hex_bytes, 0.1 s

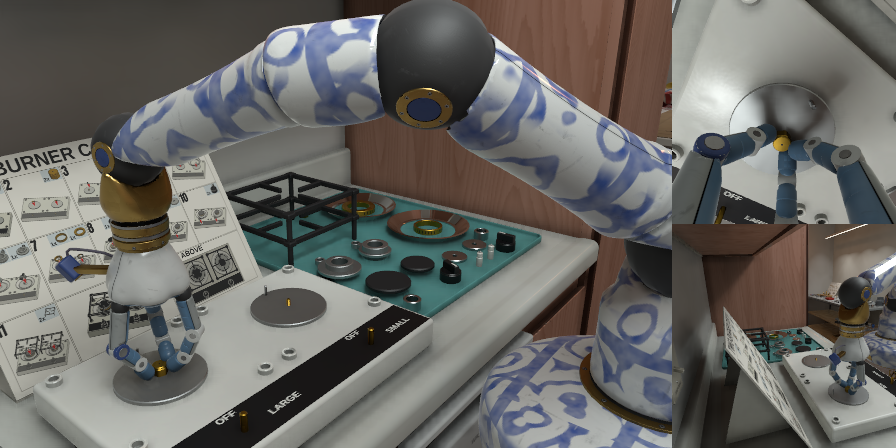R -212 405 614, 0 100 0, 59 0 81, 15, tips 0 -17 147, 0 14 142, -12 11 146. Base. Camera 472, -1 36 93, 100 2 0

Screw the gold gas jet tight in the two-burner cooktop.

8027FE804800800800DF48007E77FF8298088077E980C802800800800
